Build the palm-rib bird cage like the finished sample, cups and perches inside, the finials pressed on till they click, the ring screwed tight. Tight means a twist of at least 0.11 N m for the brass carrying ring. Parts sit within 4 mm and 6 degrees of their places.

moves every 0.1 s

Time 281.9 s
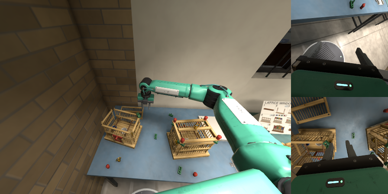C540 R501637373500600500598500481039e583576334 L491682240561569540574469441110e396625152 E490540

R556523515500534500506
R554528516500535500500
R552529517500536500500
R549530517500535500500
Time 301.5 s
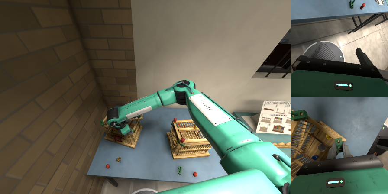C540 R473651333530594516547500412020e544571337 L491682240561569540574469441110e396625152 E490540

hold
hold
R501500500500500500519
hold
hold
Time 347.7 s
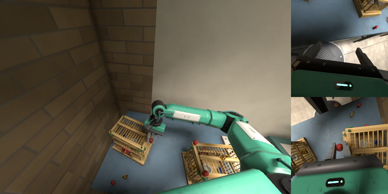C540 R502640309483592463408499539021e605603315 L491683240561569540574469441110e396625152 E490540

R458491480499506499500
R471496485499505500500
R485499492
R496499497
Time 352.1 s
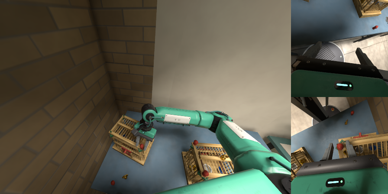C540 R491640303482592464410499544040e592607319 L491683240561569540574469441110e396625152 E490540

R500466499
R500469499
R500477499
R500488499
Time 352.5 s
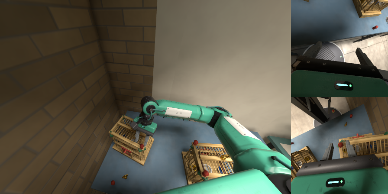C540 R491627303482592464410499544040e591602323 L491683240561569540574469441110e396625152 E490540

hold
hold
hold
B496500495
B486498481
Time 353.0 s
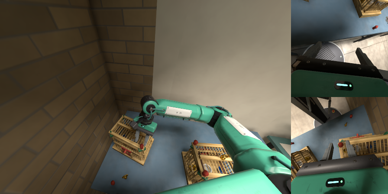C540 R491627303482591464410500544040e591602323 L491683240561569540574469441110e396625151 E490540

R501499497500500500500 B474497465
B468497456
B469497459
B479498472
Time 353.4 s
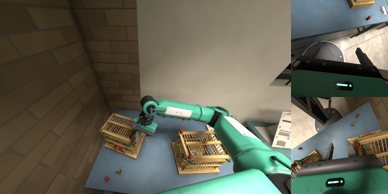C540 R491626303482592464410499544040e590602324 L491683240561569540574469441110e395625153 E490540

hold
hold
hold
hold
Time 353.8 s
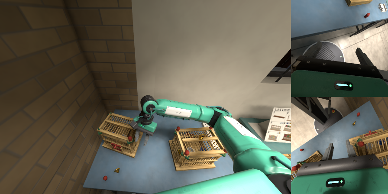C540 R491627303482591463410500544040e591602322 L491683240561569540574469441110e396625151 E490540

hold
hold
hold
hold
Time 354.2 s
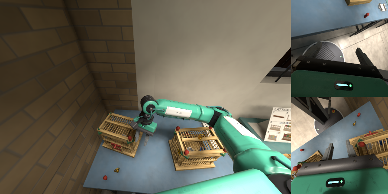C540 R491627303482591464410500544040e590602324 L491683240561569540574469441110e396625153 E490540

hold
hold
R507504491502494501500
R515511483504488502500
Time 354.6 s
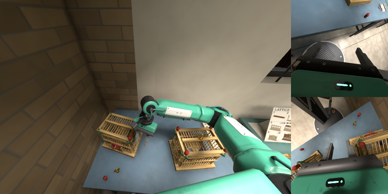C540 R492628302483592464409499541040e591602323 L491683240561569540574469441110e396625152 E490540

R524521476505481502500
R531531470506475502500
R534536467506472502500
R535538466506471502500
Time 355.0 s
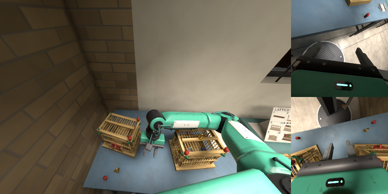C540 R504640290492594468400493506040e599606317 L491683240561569540574469441110e396625152 E490540

R534538466505472501500
R535539467505472500504
R536538468504472500500
R537537469503472498500
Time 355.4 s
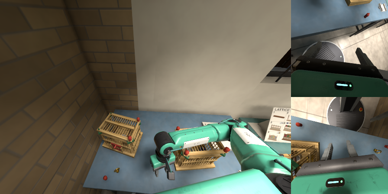C540 R519658276503596473407493463044e608611308 L491683240561569540574469441110e396625152 E490540

R539535472503472496500
R543534475502472494500
R549530480501473492500e515496490
R553526487501475491500e519490491
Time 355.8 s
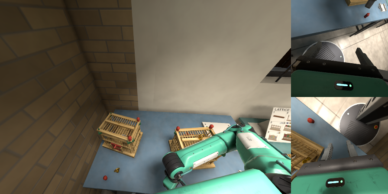C540 R538673265522596481430501428044e615611302 L491683240561569540574469441110e396625152 E490540

R556522494500476492500e525484488
R558520498497476494500e531478485
R556521500496477496500e532475484
R552522501495479497500
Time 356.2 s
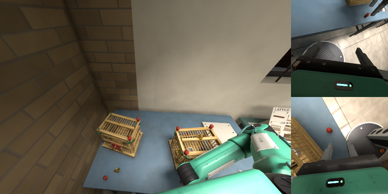C540 R563683264536593488461504408044e627602296 L491683240561569540574469441110e395625152 E490540

R539520500496486498500
R524516499498492498500
R511509499499496499500
hold
